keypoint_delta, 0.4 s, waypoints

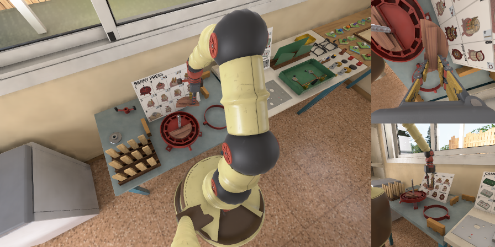R 49 764 579, 1 100 0, -9 0 100, 25. Base. Camera 1707, 0 88 47, 100 0 0

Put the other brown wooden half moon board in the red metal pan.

R438526433502499524495499471
